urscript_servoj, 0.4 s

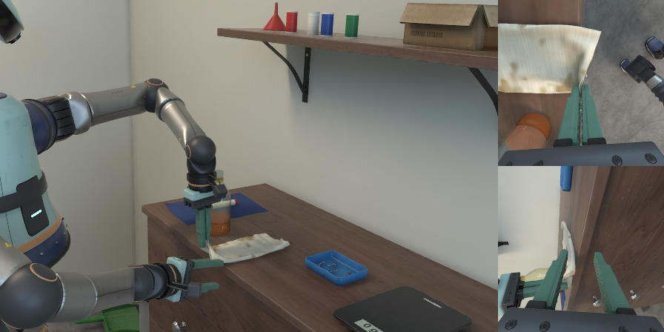R joints 65 17 -106 92 -36 -21 16, 460 155 15, 46 85 -27, -13 -24 -96, 40. L joints 103 61 -117 114 -94 74 13, 399 289 28, 3 4 -100, -63 -77 -5, 3. Torso joints 305. Camera 727 -935 581, -17 95 -28, 98 19 3
servoj([1.1287, 0.2918, -1.8428, 1.6040, -0.6226, -0.3728, 0.2726]) # right
rq_move(128) # right
servoj([1.8015, 1.0643, -2.0466, 1.9916, -1.6338, 1.2870, 0.2337]) # left
rq_move(247) # left
set_torso([0.305])

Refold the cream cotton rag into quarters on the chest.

servoj([1.0488, 0.0920, -1.9056, 1.6322, -0.5021, -0.7946, 0.1702]) # right
servoj([1.8013, 1.0644, -2.0462, 1.9901, -1.6316, 1.2868, 0.2314]) # left
rq_move(255) # left
